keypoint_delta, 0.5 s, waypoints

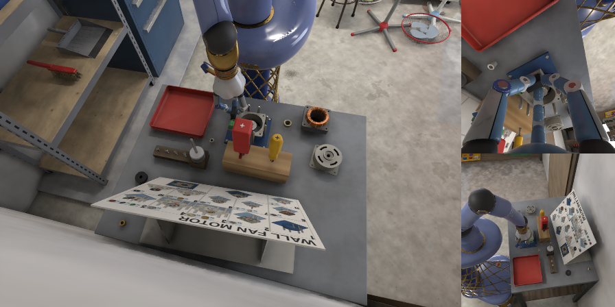R -20 603 446, 8 100 -2, 95 -7 31, 13, tips 0 -14 147, 12 7 146, -13 8 147. Base. Camera 688, -4 90 43, 100 5 0

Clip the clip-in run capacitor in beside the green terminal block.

R500501502510499504486501496t500505498i495498498m508494496 B500500500
